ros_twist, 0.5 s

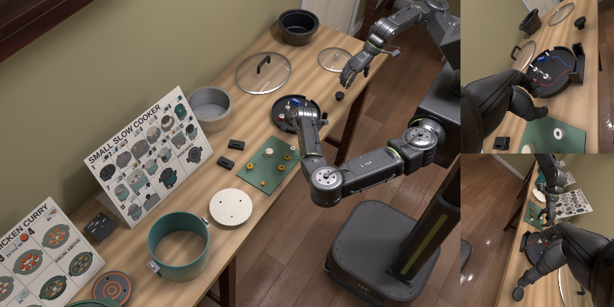R 384 -60 201, 0 0 -100, 34 94 0, 81, tips 13 -10 103, 18 89 104, 3 90 105, -11 90 102, -24 88 86. L 486 174 83, 1 -2 -100, -70 71 -2, 27, tips 13 -20 104, 20 -60 105, 5 -59 105, -8 -33 55, -18 -33 50. Base. Camera 28 1213 1399, 36 -48 -80, -81 -59 0

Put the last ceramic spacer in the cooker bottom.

right_twist: {linear: {x: 0.000, y: 0.001, z: 0.000}, angular: {x: 0.00, y: 0.00, z: 0.00}}
right_gripper: {position: 0.081}
right_thumb: {thumb_x: 0.000, thumb_y: 0.000, thumb_z: 0.000}
right_index: {index_x: 0.000, index_y: 0.000, index_z: 0.000}
right_middle: {middle_x: 0.000, middle_y: 0.000, middle_z: 0.000}
right_ring: {ring_x: 0.000, ring_y: 0.000, ring_z: 0.000}
right_little: {little_x: 0.000, little_y: 0.000, little_z: 0.000}
left_twist: {linear: {x: -0.043, y: 0.083, z: -0.043}, angular: {x: 0.01, y: 0.02, z: -0.02}}
left_gripper: {position: 0.027}
left_thumb: {thumb_x: 0.000, thumb_y: 0.000, thumb_z: 0.000}
left_index: {index_x: 0.000, index_y: 0.000, index_z: 0.000}
left_middle: {middle_x: 0.000, middle_y: 0.000, middle_z: 0.000}
left_ring: {ring_x: 0.000, ring_y: 0.000, ring_z: 0.000}
left_little: {little_x: 0.000, little_y: 0.000, little_z: 0.000}
cmd_vel: {linear: {x: 0.000, y: 0.000}, angular: {z: 0.000}}
